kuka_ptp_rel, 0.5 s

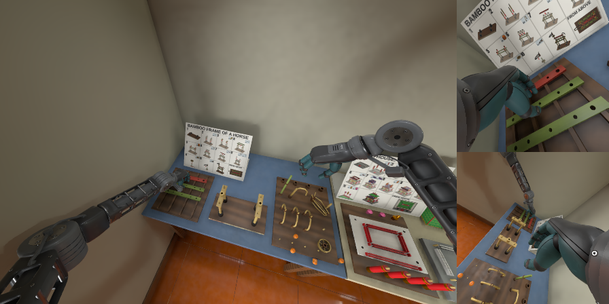R joints 60 54 -43 96 99 -85 -41, 536 -253 419, 0 -1 -100, 24 97 -1, 36, tips 15 21 124, 24 73 126, 7 72 126, -10 40 66. L joints 54 40 -83 62 56 -27 26, 654 301 51, 1 -1 -100, -98 19 -1, 30, tips 15 -25 125, 24 -69 126, 6 -69 125, -10 -40 66. Torso joints 446. Base. Camera 237 7 856, 64 6 -76, 9 -100 0

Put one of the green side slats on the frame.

R: GRIP(35.8)
L: PTP_REL {A1 -0.19, A2 -0.38, A3 0.03, A4 -0.59, A5 0.06, A6 0.28, A7 -0.20}
